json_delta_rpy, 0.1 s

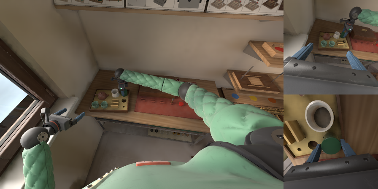R 805 -3 72, 1 0 -100, 97 -25 1, 63. L 532 297 286, 78 -37 -50, -43 -90 0, 110. Base. Head -13 52. Camera 134 -15 869, 59 -14 -79, -22 -97 0

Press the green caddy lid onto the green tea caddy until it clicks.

{"right": {"position": {"x": 0.0, "y": 0.0, "z": 2.0}, "grip": 0.65}}
